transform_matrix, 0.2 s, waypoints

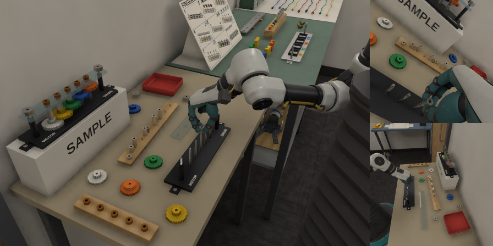R 366 -335 96, 0 -1 -100, 72 -70 0, 3, tips 15 36 123, 24 54 125, 6 53 125, -10 43 56, -22 42 51. Base. Camera 605 302 608, -23 -77 -59, -96 28 0
matrix: 0.698 0.716 0.001 0.366 0.716 -0.698 -0.006 -0.335 -0.004 0.005 -1.000 0.096; gripper: 0.003; thumb: 0.015 0.036 0.123; index: 0.024 0.054 0.125; middle: 0.006 0.053 0.125; ring: -0.010 0.043 0.056; little: -0.022 0.042 0.051
base: 0.000 0.000 0.000

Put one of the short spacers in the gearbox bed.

matrix: 0.699 0.716 0.001 0.367 0.716 -0.699 -0.006 -0.335 -0.004 0.005 -1.000 0.095; gripper: 0.000; thumb: 0.015 0.049 0.118; index: 0.022 0.045 0.121; middle: 0.005 0.047 0.121; ring: -0.010 0.043 0.055
